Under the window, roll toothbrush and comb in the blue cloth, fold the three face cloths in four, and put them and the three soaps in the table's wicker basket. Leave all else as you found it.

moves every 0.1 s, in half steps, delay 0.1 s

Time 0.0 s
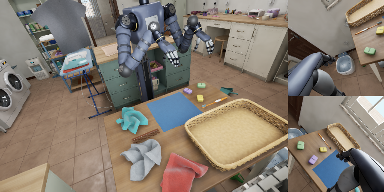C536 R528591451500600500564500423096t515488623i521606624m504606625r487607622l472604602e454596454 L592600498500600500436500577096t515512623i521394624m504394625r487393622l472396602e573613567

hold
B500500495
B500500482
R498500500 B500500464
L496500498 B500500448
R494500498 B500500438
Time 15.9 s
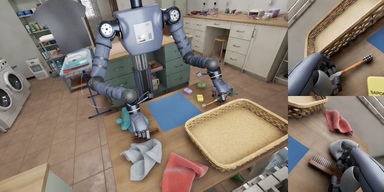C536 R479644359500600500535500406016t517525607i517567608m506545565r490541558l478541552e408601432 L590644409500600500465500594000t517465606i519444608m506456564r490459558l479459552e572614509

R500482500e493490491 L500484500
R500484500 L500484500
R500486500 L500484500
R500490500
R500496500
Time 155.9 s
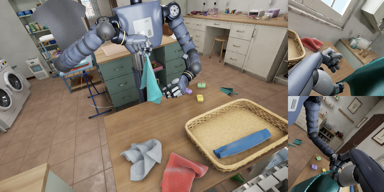C536 R494562418532594512588466534000t516540624i525556625m507555625r490543556l478542551e387556415 L512609399407538498498500600036t515479624i523428625m506428625r490460566l479461559e575606501

hold
hold
hold
hold
hold
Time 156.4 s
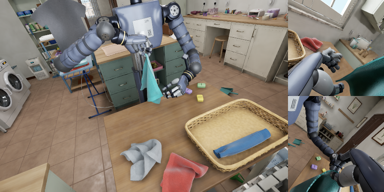C536 R494562418532594512588466534000t516540624i525556625m507555625r490543556l478542551e387556415 L512609399407538498498500600036t515479624i523428625m506428625r490460566l479461559e576606501

hold
hold
hold
hold
hold
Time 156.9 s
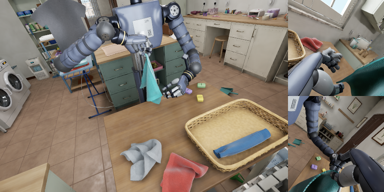C536 R494562418532594512588466534000t516540624i525556625m507555625r490543556l478542551e387556415 L512609399407538498498500600036t515479624i523428625m506428625r490460566l479461559e576606501

hold
hold
hold
hold
hold
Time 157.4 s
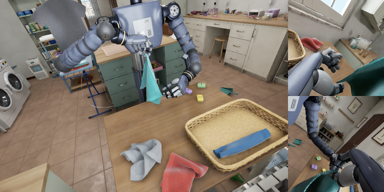C536 R494562418532594512588466534000t516540624i525556625m507555625r490543556l478542551e387556415 L512609399407538498498500600036t515479624i523428625m506428625r490460566l479461559e575606501

hold
hold
hold
L490504501
L482508503
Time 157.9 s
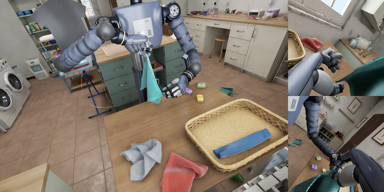C536 R494562418532594512588466534000t516540624i525556625m507555625r490543556l478542551e387556415 L511609399407538498498500600036t515479624i523428625m506428625r490460566l479461559e575606501

L478512505
L478512505
L478510505
L480510503
L488506503
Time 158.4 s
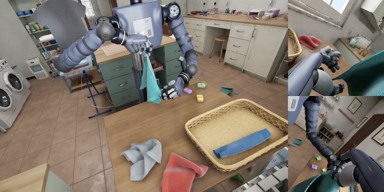C536 R494562418532594512588466534000t516540624i525556625m507555625r490543556l478542551e387556415 L506612400407537498498500600036t515479624i523428625m506428625r490460566l479461559e572608501

L496502502
hold
Lt500496500i500504500m500504500
Lm500505500
Lt500496500i500505500m500505500
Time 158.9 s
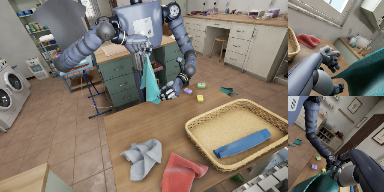C536 R494562418532594512588466534000t516540624i525556625m507555625r490543556l478542551e387556415 L505612400407538498498500600033t515477624i524430625m506430625r490460566l479461559e572608501

Lt500499500i500501500m500501500
Lt500494499i500503499m500503499r500500499
Lt500498500i500501500m500501500
Lt500495499i500503499m500503499
Lt501488497i499507499m500507498r500500497l500500498
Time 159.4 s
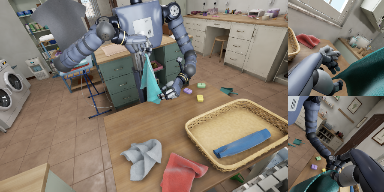C536 R494562418532594512588466534000t516540624i525556625m507555625r490543556l478542551e387556415 L505612400407538498498500600023t515472624i523434625m506434625r490460566l479461559e572608501

Lt500499500i500499500m500501500r500500501l500500501
Lt500493499i500502500m500503500r500500499l500500499
Lt499503502i501501501m500501501r500500502l500500502
Lt500501502i500502501m500502501l500500501
Lt500502502i500503501
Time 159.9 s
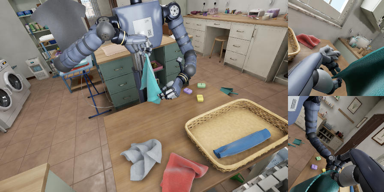C536 R494562418532594512588466534000t516540624i525556625m507555625r490543556l478542551e387556415 L505612400407538498498500600013t515466623i524438625m506439625r490460565l479461559e572608501

Lt501492498i499503499m500504499r500500499l500500499
Lt500497500i500503500m500503500r500499500l501500500
Lt500496500i500505500m500504500l501500500
Li501503501m500503501r500500501l500500501
Lt500497500i500505500m500504500
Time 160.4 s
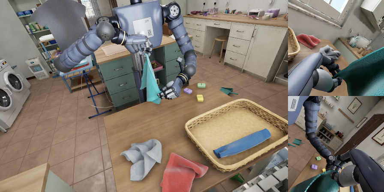C536 R494562418532594512588466534000t516540624i525556625m507555625r490543556l478542551e387556415 L505612400407538498498500600006t515463624i523442626m506443625r490459566l479461559e572608501

Lt500496500i500506500m500505500
Lt499496500i500506500m500505500
Lt499495500i500507499m500506500
Lt500492499i500507498m500507499
Lt500490497i498506498m500505497r500500499l500500499
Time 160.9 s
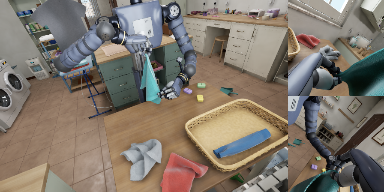C536 R494562418532594512588466534000t516540624i525556625m507555625r490543556l478542551e387556415 L505612400407538498498500600000t515463626i525448626m507447627r490460567l479461560e572608501

Lt501478492i496511496m499511494r500500497l500500498
Lt502468486i494516494m498515491l501500497
Lt503466484i495517492m497517490r500500497
Lr500500497l501499497
Li493516493r500500497
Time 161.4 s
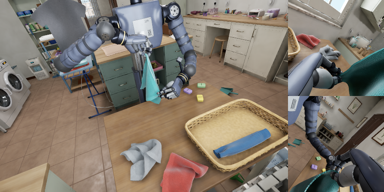C536 R494562418532594512588466534000t516540624i525556625m507555625r490543556l478542551e387556415 L505612400407538498498500600000t516461625i524449626m506451625r490460563l479461557e572608501

Lm498513492r500500497l500500498
Lr500500497l500500498
Ll500500498
Li492514494r500499497l500499498
R502500504498500500500 L502498496498502498500l500499498
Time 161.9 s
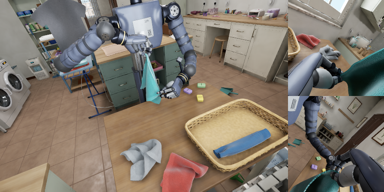C536 R494562418532594512588466534000t516540624i525556625m507555625r490543556l478542551e387556415 L505612400407538498498500600000t518461626i527451625m506454624r491460559l479460553e572608501

R502500506 L507494492494506494500
R503502508498500502500 L511490491493510491500i495516493r499499499l500499499
R503502510496502502500 L511488489491510489500l500499499
R505502512 L511486487491510487500r499499499
R503504512496500500500 L513486485489512487500r500499499
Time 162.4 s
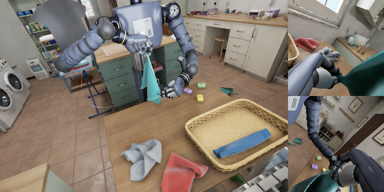C536 R494562420531594509588467534000t516540624i525556625m507555625r490543556l478542551e387555414 L507610398410544502505506600000t515461625i522449626m506454623r490458557l478458551e574605496

R505504514496500500500 L513484485487514485500r500498499
R505504514494500500500 L513482483487514485500i497517492
R505506514494500502500 L515480483487514483500
R505506514496502502500 L515480485485516483500
R507506514496502500500 L515476483485516483500i494516493
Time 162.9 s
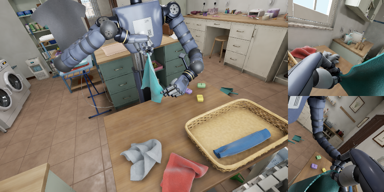C536 R496564423531595505588469535000t516540624i525556625m507555625r490543556l478542551e387555414 L511606394418557507519516597000t517461625i525450626m506454623r490457556l478458551e578600487

R507508514494502500500 L515476483485516481500
R509510515494500502500 L513474485483518481500
R509510515494500502500 L515474485483518481500
R509510515494502500500 L515472483483518481500
R509510515494502500500 L515472485483518479500
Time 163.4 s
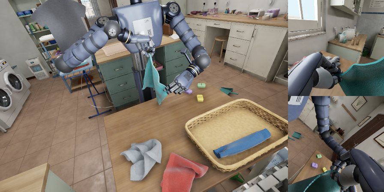C536 R498566427530595500589472536000t516540624i525556625m507555625r490543556l478542551e389556413 L515600389430571510538525589000t517461625i526450626m506454623r490457556l478458551e581593478

R509512515494500502500 L513472487483518479500
R509512513492500501500 L513470487483520481500
R511514511492502501500 L515470487483520481500
R511514511 L515470489483518479500
R509514509494500500500 L513470491483516481500
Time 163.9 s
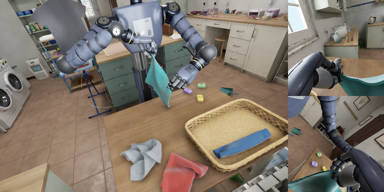C536 R500570430529595494590475536000t516540624i525556625m507555625r490543556l478542551e393558411 L519593386447584508558529576000t517460625i526450626m506454623r490457556l478458551e584584469

R509514509494500500500 L511472491483518481500
R509514509494502502500 L510472493483518481500
R510512507494502502500 L510472493485516483500
R512512507494500500500 L510474495485514483500m499509495
R512512507496500500500 L508474495485516483500
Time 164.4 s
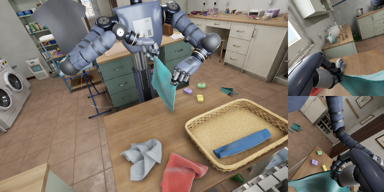C536 R503573432529595488590477537000t516540624i525556625m507555625r490543556l478542551e396560410 L523586383463593502574528562000t517460625i526450626m506454623r490457556l478458551e585577464

R510512505496502502500 L508476497487514485500
R508512503496502502500 L506478496489512487500
R508512503496500500500 L506480498489512487500
R508510503496500500500 L506482498491512487500
R508508503496500502500 L506482498491510489500
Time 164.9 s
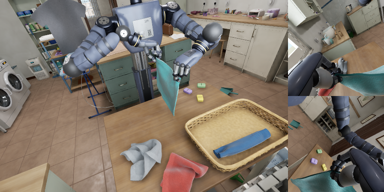C536 R506577432529595485591479537000t516540624i525556625m507555625r490543556l478542551e399562409 L526580382476597495584524549000t517460625i526450626m506455623r490457556l478458551e586571460

R506508502496500502500 L504484500491508489500
L504490500494506494500
R502502502
L498498500
hold
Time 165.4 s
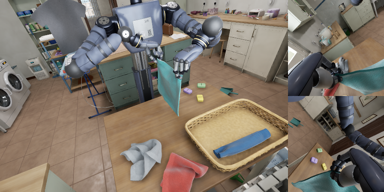C536 R507578433528594483591480537000t516540624i525556625m507555625r490543556l478542551e401563409 L527578382481598491588521543000t517460625i526450626m506455623r490457556l478458551e586569459

hold
hold
hold
hold
hold
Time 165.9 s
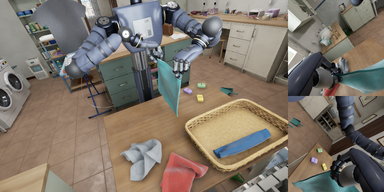C536 R507578433528594483591480537000t516540624i525556625m507555625r490543556l478542551e401563409 L527578382481598491588521543000t517460625i526450626m506455623r490457556l478458551e586569459

hold
hold
hold
hold
hold
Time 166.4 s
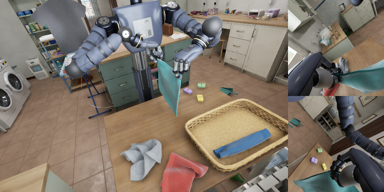C536 R507578433528594483591480537000t516540624i525556625m507555625r490543556l478542551e401563409 L527578382481598491588521543000t517460625i526450626m506455623r490457556l478458551e586569459

hold
hold
R498500502 L500500502
R491508509508500503500 L491508511500500498500
R483518517516500505500 L483518521
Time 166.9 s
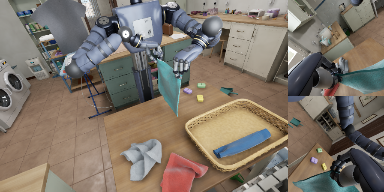C536 R506578433528595483591480537000t516540624i525556625m507555625r490543556l478542551e400563409 L526578382481598491588521543000t517460625i526450626m506455623r490457556l478458551e586570459

R479522521520500507500 L476524525500500496500
R478522523520500507500 L476524525502500496500
R478524523520500507500 L478522525
R479524521518500505500 L478524523502500498500
R475528508512500503500 L473528510502500496500
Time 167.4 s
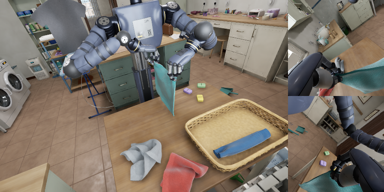C536 R501584439522598500592480533000t516540624i525556625m507555625r490543556l478542551e394565414 L521584388483598492588518543000t517460625i526450626m506455623r490457556l478458551e586574462

R470532496504500502500 L468532496502500496500
R467534488 L465534488502500496500
R465536486 L463534486502502496500
R463538486500500502500 L463536486500500496500
R459538485500500504500 L459538485500500496500
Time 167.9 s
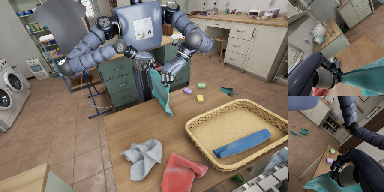C536 R492593438521598503592480532000t516540624i525556625m507555625r490543556l478542551e382563422 L512593387487599495589514543000t517460625i526450626m506455623r490457556l478458551e580577459

R459540483498500504500 L457540485502500496500
R457540483498500506500 L457540483502500496500
R457540483497500508500 L457540483500500496500
R457540483497500508500 L457540483
R459540483497500508500 L457540483
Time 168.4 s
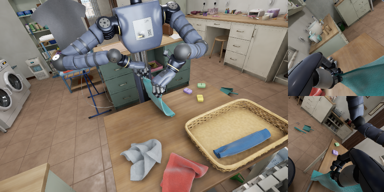C536 R481604433516599501593485533000t516540624i525556625m507555625r490543556l478542551e372557430 L500604382491599496590510543000t517460625i526450626m506455623r490457556l478458551e570579455

R461540485497500510500 L459540485498500502500
R467534488495502512500 L465534488498500504500
R473528490495502514500 L473528490495500508500
R478526493495500514500 L477526490495500508500
R480524493495500512500 L480524493495500508500
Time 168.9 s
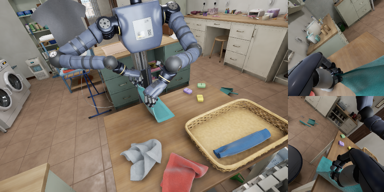C536 R471613429506600498595495532000t516540624i525556625m507555624r490543556l478542551e370555432 L491613379487599494589514543000t517460625i526450626m506455623r490457556l478458551e562582455

R488514495497500508500 L486514495
R494504498
hold
hold
hold
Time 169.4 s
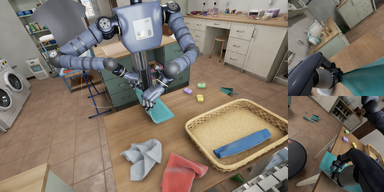C536 R469616428501600496595500532000t516540624i525556625m507555624r490543556l478542551e369555433 L488616378485599493589517543000t517460625i526450626m506455623r490457556l478458551e560583455

hold
R514504507497500508500 L514504507498500506500
R527508514495500514500 L527508514495500512500
R535508516493500518500 L535510516493500514500
R537508516493502520500 L535508516493500514500e536520534
R539514519495502518500e565546460 L539514519493500514500
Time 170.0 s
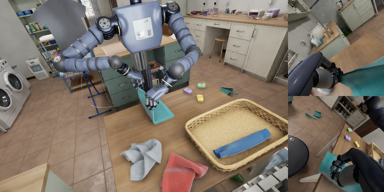C536 R474618431491599493594511532000t516540624i525556625m507554624r490543556l478542551e379565426 L493617380477597489587525542000t517460625i526450626m506455623r490457556l478458551e567588462

R543520517495500518500e575548461 L543520517493500516500
R545522517493500518500 L545524517493500518500
R547524519493500518500 L545526519491500517500
R543528517493500518500 L543530519493500516500
R539532517493500518500 L539534515493500514500
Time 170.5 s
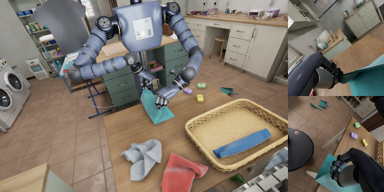C536 R485624435475596488591528530000t516540624i525556625m507554624r490543556l478542551e400578418 L504623385463591482582541540000t517460625i526450626m506455623r490457556l478458551e573595474

R537534514493502518500 L535536512493500514500
R535536514493502518500 L533538514495500512500
R533538512495500516500 L529540514495500512500
R527540512495500514500 L527542512495500512500
R525542512495500512500 L525544510495500510500
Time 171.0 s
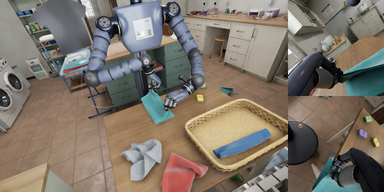C536 R494633439459590483586544527000t516540624i525556625m507554624r490543556l478542551e419586417 L513633388453585477576552538000t517460625i526450626m506455623r490457556l478458551e573600482

R521540509495500512500 L522540507495500510500
R514526505 L512526505
hold
hold
hold
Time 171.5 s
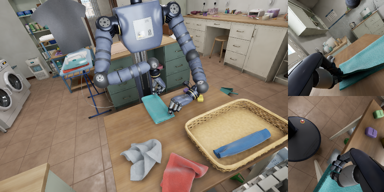C536 R497640440453586480582550526000t516540624i524556625m507554624r490543556l478542551e425589418 L517640389448582475573558536000t517460625i526450626m506455623r490457556l478458551e571602484

hold
L502500500t501469485
Rt501517493i497492497m499494497r500499502l500499501 L504500502t500475490i494511496m499505497r500501502l500501501
Rt499502499i499501500m499503500r500498507l500499503 Lt499495497i497499499m500492501r500501504l500501503
R502498502t499492501i499507501m499509501r500498506l501498507 L504498502t498507499i498491499m501484502r500504507l501503506
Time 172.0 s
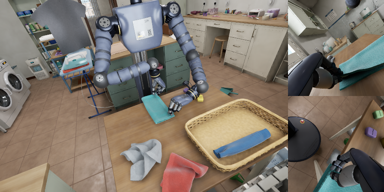C536 R497640440454586480583550526001t516539624i524556625m507554624r490542557l478541551e425589418 L517640390448582475574557536000t517460625i525450626m505455623r490457557l478459551e571602484

R512498505t499490501i500508501m500509501 L512498505t499509499i500488500m502482503r500502507l501502507
R525498510t499490501m500507501r500500502 L521498509t499510500i499488499m502485503r500501505
R531498512t500496500m500502500r500500502l500500502 L527498510t500505500i500492499m501494501r500499503
R531498512i500500499r500500502l500500502 L527498510i500498500m499500500r500500502l500500501
R531498512i500499500r500500502 L525500510t500499500i500501500m499502499
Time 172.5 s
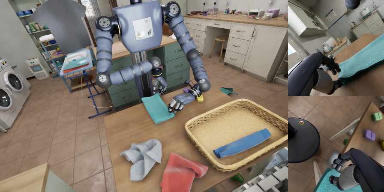C536 R502639442454586481582550526019t515530625i523564626m506564625r490541563l479539558e431590419 L522639391448582475573557536019t515469624i524436625m507435626r490459565l479461559e574602486

R529496512500502498500t500498500i500501500m500501500r500500502 L523496512t500503500i500498500m500499499
R521486511497508492500t500498500 L525484514502500496500i500498500
R513476513493516484500t500497500i500503500m500503500 L527472518505500492500t500504500i500496500m500496500
R511472515491520479500 L527464520505500488500t500505500i500496500m500495500
R509474515491520479500 L523466518505502490500
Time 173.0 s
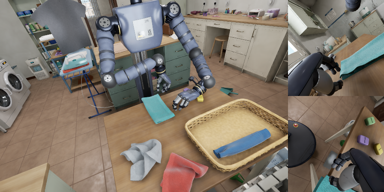C536 R509636445459589481588544518023t515528624i523565626m506566625r490541566l479539560e434592420 L529635395452584477576554537024t515473624i524434625m506434625r490460566l478461559e581600490

R505484510495512488500 L513478511502502494500i500498500
R502494502
hold
hold
R492500501495508492500t500499500i500501500m500501500 L497498510500502498500t500499500e512496505
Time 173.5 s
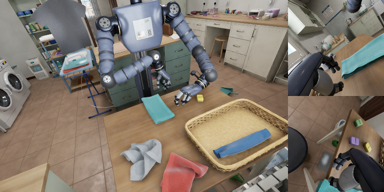C536 R510633447465592481592538510025t515527624i523566626m506567625r490541566l479539560e433593421 L532632397455587478578550538030t515476624i524431625m507430625r490460566l478461559e583598491

R486500505491516483500t500498500i500502500m500502500 L495494520502504498500t501495500i500502500m500502500r500500499
R482500507491520479500 L494492524502506498500t500499500i500501500r500499500
R482498505491520477500t500498500i500502500m500502500 L492494524500506498500t500495499i500502500r500500499
R482500505489520477500 L495496522500506496500t500501500i500499500m500499500r500500501
R484500505489520479500t500498500i500502500m500502500 L495494522502506498500i500499500m500499500
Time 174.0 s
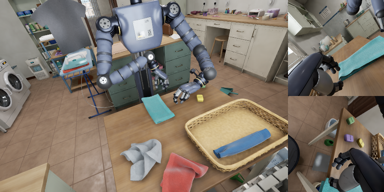C536 R507633448477595479597522493029t515525624i523569626m506569625r490541566l479539560e421596426 L530630402456588481580548535025t515472624i524433625m506432625r490460565l478461559e587597494

R484500507491520479500 L495494522502506498500t500497500i500502500m500502500r500500499
R484500505491520479500t500498500i500502500m500502500e460508525 L494494524500506498500t500500501i500502500r499500500
R484500505489520479500e462508526 L494494524500506496500t500495499i499503499r500500499
R484500505489520479500t500498500i500502500m500502500e464508530 L493494522502506498500t500501500i500501500r500500501
R484502507491520479500 L493492522502506498500
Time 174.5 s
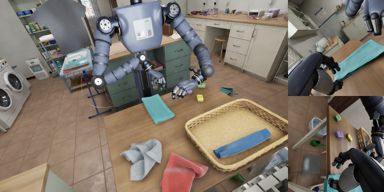C536 R503633449491596473596502473033t515523624i523571626m506571625r490541566l479539560e411599433 L529629408457589484584546531021t515470624i523435625m506434625r490460566l478461559e589597497

R484502507491520479500t500497500i500502500m500502500 L495494522502506498500t500501501m500501501
R484502505491520479500 L495494522500506498500t500497500m500502500r500500499
R484500505489520479500i500502500m500502500 L495494522500506498500t500499500i500501500r500500499
R484500505489522479500m500501500 L495494522502506496500m500501500r501500500
R484502505489522479500t501498500m500501500 L495494522502506496500r500500501
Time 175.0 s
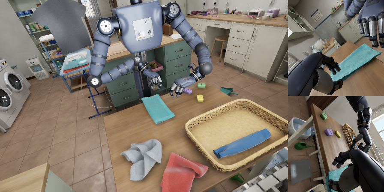C536 R499633450504594466588480457039t514520624i523574626m506574625r490541566l479539560e401601444 L527627414458590487586544527020t515470624i524435625m506436625r490460565l478461559e591596499

R482510497489522479500i500501500m500501500 L497496514
R483518491489522477500t500498500i500501500m500502500
R481522487489522477500i500501500
R481520485489522477500t500498500i500502500e481496519
R481520485489522477500m500501500
